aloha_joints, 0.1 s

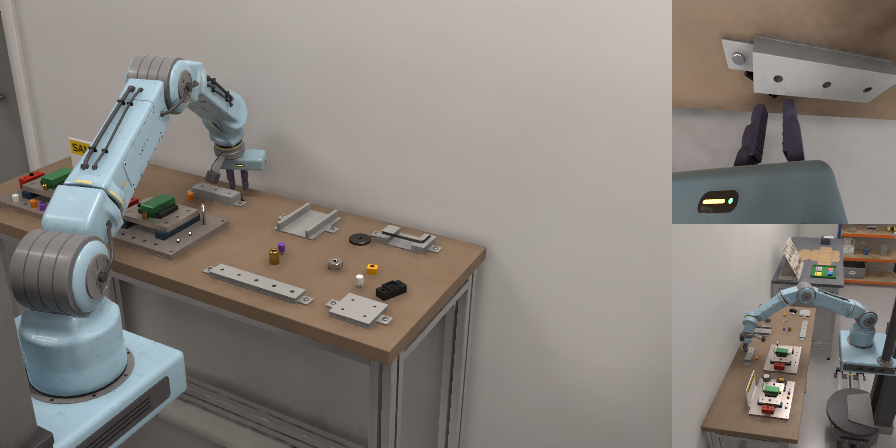R joints -16 59 1 64 -11 50 -21, 739 204 31, 24 10 -97, -39 92 0, 19. Torso joints 530. Base. Camera -611 -850 743, 78 45 -43, 50 -87 0
[-0.278, 1.025, 0.012, 1.118, -0.201, 0.866, -0.364, 0.27, 0.530, 0.000, 0.000, 0.000]

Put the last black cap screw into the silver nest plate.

[-0.276, 1.036, 0.013, 1.122, -0.196, 0.847, -0.359, 0.27, 0.530, 0.000, 0.000, 0.000]
